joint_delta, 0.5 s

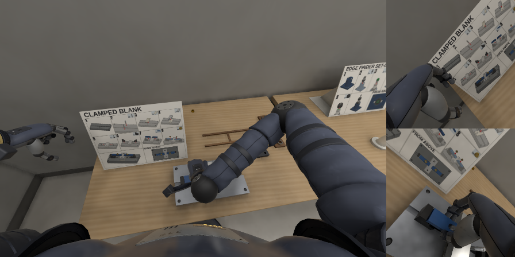R joints 75 12 -123 130 25 -93 120, 310 -10 86, -3 -5 -100, 98 17 -4, 24, tips 16 24 125, 23 63 125, 7 63 126, -10 43 56, -22 42 51. L joints 100 116 -99 132 82 -56 7, 350 430 272, 0 0 -100, -98 18 0, 49, tips 15 -15 124, 24 -78 125, 6 -79 125, -10 -40 66, -21 -39 60. Torso joints 839. Base. Camera 124 -1 681, 59 -1 -80, -1 -100 0

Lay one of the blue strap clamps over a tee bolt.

R486510509499490496486487t500499500i500501500m500501500r500500500l500500500 L501499502500501498501501t500500500i500500500m500500500r500500499l500500500 T499
